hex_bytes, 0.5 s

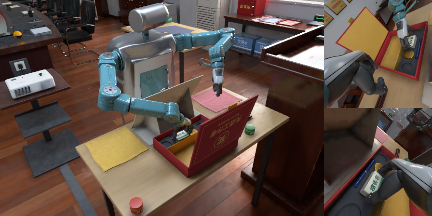R 64 799 1002, -12 99 5, 80 7 60, 70, tips 15 2 125, 21 86 126, 4 87 125. L 261 653 1153, 0 100 0, -5 0 100, 19, tips 17 -23 106, 17 -70 108, 6 -44 74. Base. Camera 854, -3 53 85, 100 5 0

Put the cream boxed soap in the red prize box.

82D7E185C7526C07FC6D2800800800800800800800800800800800800800800800CD8800800800800800800800800800800800800
